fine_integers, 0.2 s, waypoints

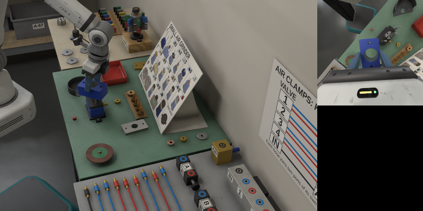R 271 -342 218, -8 23 -97, 95 32 0, 56. Base. Camera -528 -1378 1128, 59 52 -62, 67 -74 1
27131,-34174,21784,-17087,-23790,-2101,5584,0,0,0

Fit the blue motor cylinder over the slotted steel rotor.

29323,-31287,24411,-20344,-21339,-2661,4330,20,0,-2
